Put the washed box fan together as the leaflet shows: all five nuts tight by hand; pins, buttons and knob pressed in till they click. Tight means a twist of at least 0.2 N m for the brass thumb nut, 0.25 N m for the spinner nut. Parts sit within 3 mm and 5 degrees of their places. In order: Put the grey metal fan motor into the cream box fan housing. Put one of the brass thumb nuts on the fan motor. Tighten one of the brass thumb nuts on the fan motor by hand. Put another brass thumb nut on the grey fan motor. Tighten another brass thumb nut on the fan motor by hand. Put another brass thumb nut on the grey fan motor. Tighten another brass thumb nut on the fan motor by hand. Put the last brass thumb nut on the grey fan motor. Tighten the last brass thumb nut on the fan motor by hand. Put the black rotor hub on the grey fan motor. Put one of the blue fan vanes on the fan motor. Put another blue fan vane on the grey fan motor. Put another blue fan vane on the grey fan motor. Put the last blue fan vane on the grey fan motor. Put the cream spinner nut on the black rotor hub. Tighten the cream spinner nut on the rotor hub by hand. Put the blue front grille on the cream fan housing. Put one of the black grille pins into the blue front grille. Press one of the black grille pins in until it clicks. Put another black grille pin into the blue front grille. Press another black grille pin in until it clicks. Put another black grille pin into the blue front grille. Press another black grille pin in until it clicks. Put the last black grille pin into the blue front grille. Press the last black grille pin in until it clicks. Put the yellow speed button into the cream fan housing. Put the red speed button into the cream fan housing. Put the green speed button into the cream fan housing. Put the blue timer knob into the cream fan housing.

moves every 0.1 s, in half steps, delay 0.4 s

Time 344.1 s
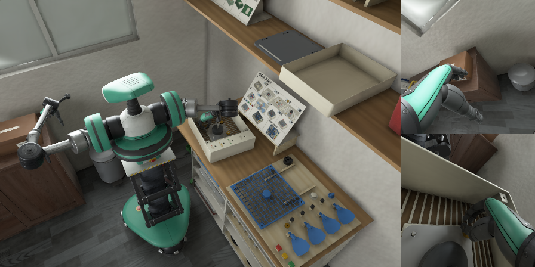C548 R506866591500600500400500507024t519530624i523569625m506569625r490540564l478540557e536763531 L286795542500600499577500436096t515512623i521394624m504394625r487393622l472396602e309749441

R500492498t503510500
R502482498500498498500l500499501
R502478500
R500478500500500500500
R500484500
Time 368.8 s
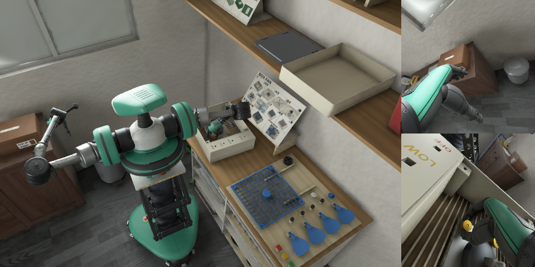C548 R520866568501600499400501497021t514527624i524562625m506564626r490543556l478542551e552758518 L303795522500600499576500435096t515512623i521394624m504394625r487393622l472396602e324750421

R498500500502500500500t500497500
Rt499499500i500502500m500502500r500500501l500500501
R500500500m501502501r500499504l501498503
Rr500497505l501497504
Rt500501500r500498506l500499504
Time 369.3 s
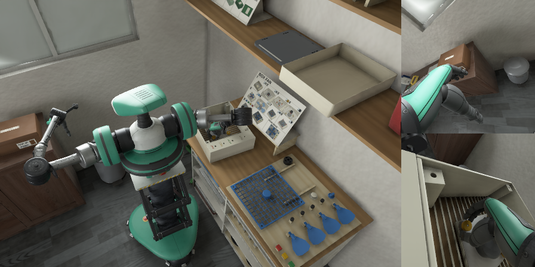C548 R520865567501600500406501535030t515523624i524568625m505568624r490543556l478542551e552756508 L303795522500600499576500435096t515512623i521394624m504394625r487393622l472396602e324750421

R502500502500502500500r500499503l500500503
R503500506500496500500r500500502l500500503
R502500504500456500500r500500502
R500500502500412500500r500500502l500500502
R500500502500392500500r500500502
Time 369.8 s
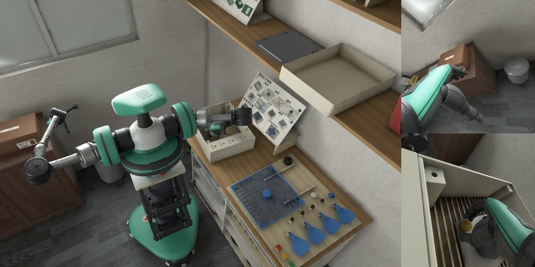C548 R521866568501600500406501535031t515524624i524569625m506570625r490540562l478540556e552756507 L303795522500600499576500435096t515512623i521394624m504394625r487393622l472396602e324750421

R498500502500388498500r500500502l501500501
R498500500498388498500
R500500500498390498500
R500500500500390498500
R498500500500388498500t500502500i500499500m500498500
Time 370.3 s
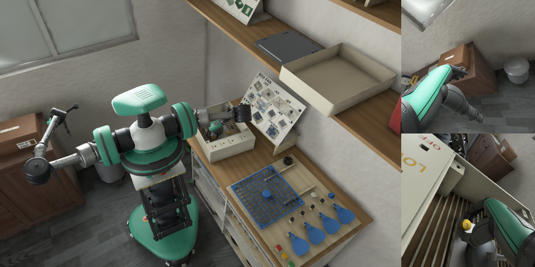C548 R521866568500600501407500463030t515524624i524569625m506570625r490540565l478540559e552760522 L303795522500600499576500435096t515512623i521394624m504394625r487393622l472396602e324750421

R498500498498388498500t501505499i500497499
R498500500500396498500t500502500i500498500
R500500500500434498500t500503500i500496500m500495500
Rt500498500
Rt500498500i500496500m500495500
